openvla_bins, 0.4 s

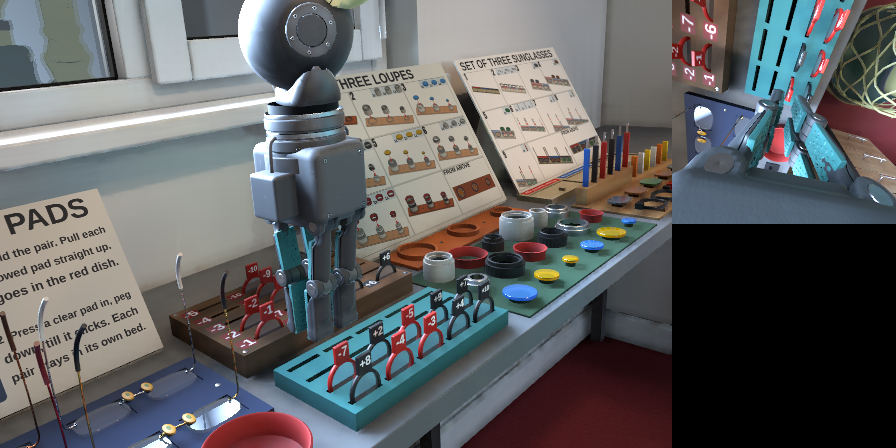R -12 74 516, 8 95 30, 70 16 -69, 13. Camera 294, -8 -95 -30

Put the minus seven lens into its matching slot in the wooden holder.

131 153 134 128 128 128 30
